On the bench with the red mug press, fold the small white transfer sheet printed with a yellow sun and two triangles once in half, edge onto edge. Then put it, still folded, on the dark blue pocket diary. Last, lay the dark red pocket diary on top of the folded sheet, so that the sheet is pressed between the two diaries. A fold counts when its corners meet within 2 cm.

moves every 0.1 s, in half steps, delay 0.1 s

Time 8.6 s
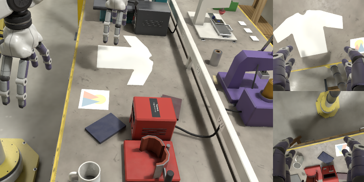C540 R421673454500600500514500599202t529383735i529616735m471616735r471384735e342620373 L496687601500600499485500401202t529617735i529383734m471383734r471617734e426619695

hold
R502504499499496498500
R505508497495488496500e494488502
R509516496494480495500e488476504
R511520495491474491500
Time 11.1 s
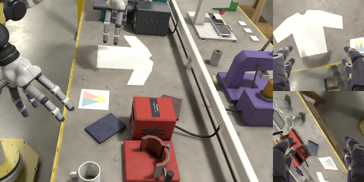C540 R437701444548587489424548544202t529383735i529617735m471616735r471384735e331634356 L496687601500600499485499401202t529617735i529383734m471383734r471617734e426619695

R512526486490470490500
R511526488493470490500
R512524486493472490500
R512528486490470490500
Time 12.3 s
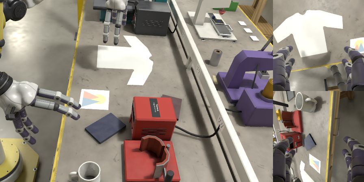C540 R444713439564577505424564493202t529383735i529617735m471616735r471384735e316651343 L496687601500600499485499401202t529617735i529383734m471383734r471617734e426619695

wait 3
L501500502
L500502503
L500502503498500501500
L499504506497500500500
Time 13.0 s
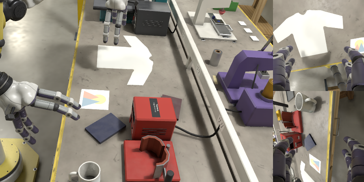C540 R444713438564577505424564493202t529383735i529617735m471616735r471384735e316651342 L496687601500600499485499401202t529617735i529383734m471383734r471617734e426619695

L499504506497500500500e494508509
L499504506497498500500
L499502506497498502500
L500506507497500502500e497510510
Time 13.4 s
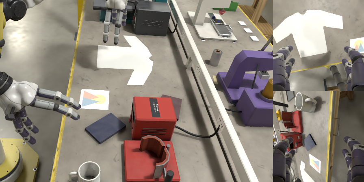C540 R444713438564577505424564493202t529383735i529617735m471616735r471384735e316651342 L496688602500600497486497401202t529617735i529383734m471383734r471617734e425622698

L500508507496500501500
L499506506
L497506507497500500500e492514510
L500508507496500501500
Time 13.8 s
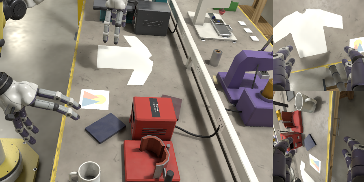C540 R444713438564577505424564493202t529383735i529617735m471616735r471384735e316651342 L495690604500600494486494401202t529617735i529383734m471383734r471617734e425625699

L497508507494500502500e494516512
L497510507494500502500
L498510504496500501500
L498512504496500501500e495522511
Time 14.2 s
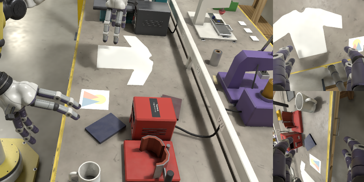C540 R444713438564577505424564493202t529383735i529617735m471616735r471384735e316651342 L495691605499599490486490402202t529617735i529383734m471383734r471617734e423629702

L498512504494500502500
L497512502494500502500e496524512
L497514500494500502500e496522512
L498514497494502502500
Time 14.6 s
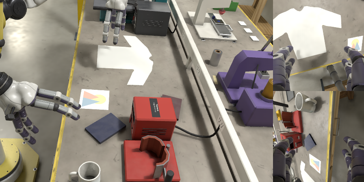C540 R444713439564577505424564493202t529383735i529617735m471616735r471384735e316651342 L495694605498599485486485402202t529617735i529383734m471383734r471617734e423635705

L497516495493502500500e498534511
L497516495491502501500
L494516492491504501500e501534509
L496514488491504501500
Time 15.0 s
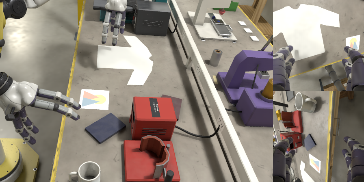C540 R444713438564577505424564493202t529383735i529617735m471616735r471384735e316651342 L494697603497598478484478404202t529617735i529383734m471383734r471617734e422645708

L497516485493504500500
L496516483492504503500
L496516481492504503500e507538500
Re500496500 L495516479491504501500
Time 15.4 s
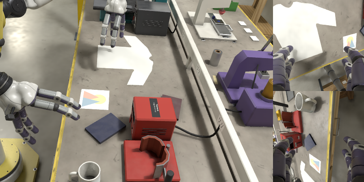C540 R444713438564577505424564493202t529383735i529617735m471616735r471384735e316650342 L493700600495596474482473405202t529617735i529383734m471383734r471617734e423650709

L493516476491506501500e512546499
L497508471490508500500e517550496
L493518469491508501500e519554492
L495514465491508501500
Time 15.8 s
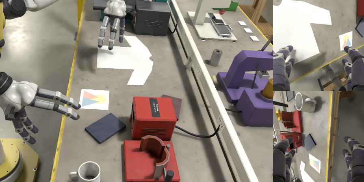C540 R444713439564577505424564493202t529383735i529617735m471617735r471383735e316651342 L492704593493594467477466409202t529617735i529383734m471383734r471617735e426660708

L491510460491508501500e521542488
L492510457490510500500e520534486
L492510454490510500500e520532486
L490508451490510500500e523534481
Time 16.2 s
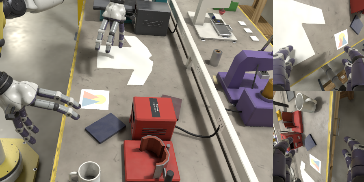C540 R444713438564577505424564493202t529383735i529617735m471617735r471383735e316650342 L490705586491592462471461413202t529617735i529383734m471383734r471617735e430667706

L489504449490510500500e525528480
L488502445492512499500e527524476
L486500442492514499500e530524474
L487496440492514499500e530520474
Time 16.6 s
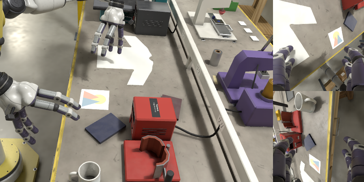C540 R444713439564577505424564493202t529383735i529617735m471617735r471383735e317649342 L488706574489590457464456418202t529617735i529383735m471383735r471617735e435675701

L482496439492514499500e531522471
L483490434490514497500e533516467
L481490435490514497500e531510468
L480492441493516497500e530510469
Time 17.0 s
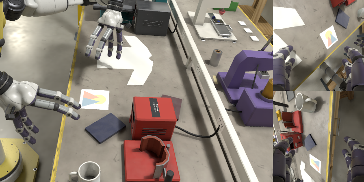C540 R444713438564577505423564493202t529383735i529617735m471617735r471383735e316650343 L484705561486588455455454424202t529617735i529383735m471383735r471617735e443679694

L479490439492516496500e530506467
L478488437492514496500e529500465
L472488439495516496500e531502464
L474484438494516495500e531494461
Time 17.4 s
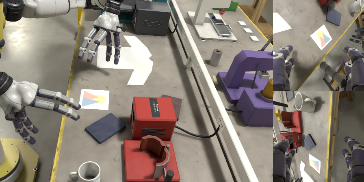C540 R444713439564577505424564493202t529383735i529617735m471617735r471383735e316651343 L479703548483587453445452432202t529617735i529383735m471383735r471617735e450681686

L472488439495516493500e531492461
L471488442497516492500e530490459
L470486443497516492500e529484458
L468488447500516493500e526480460
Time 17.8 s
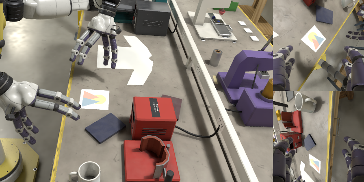C540 R445712438564577505424564493202t529383735i529617735m471617735r471383735e316650343 L473699534482587454433455441202t529617735i529383735m471383735r471617735e460679674

L467494450500516493500e527480459
L471494452500516490500e524476461
L469498456502516489500e525478458
L470492457502516489500e521466461
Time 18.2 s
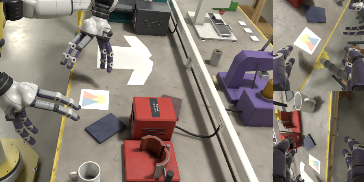C540 R444713438564577505424564493202t529383735i529617735m471617735r471383735e316650343 L467698525483589458425460448202t529617735i529383735m471383735r471617735e465676666

L465500461505516489500e522468458
L472498463505514487500e518462460
Re498506501 L473502468505514487500e517462461
L471500469505514487500e515458462
